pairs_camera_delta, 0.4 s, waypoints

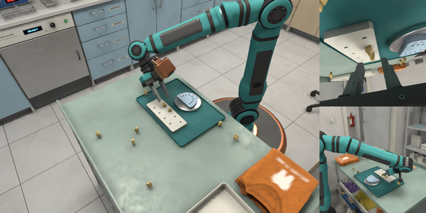R 14 -45 958, 46 89 4, 80 -44 41, 33. Camera 732, -1 -69 -72

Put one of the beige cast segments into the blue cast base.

position x=+6 y=+30 z=+13 rotation rx=+0.0 ry=+0.4 rz=+0.3
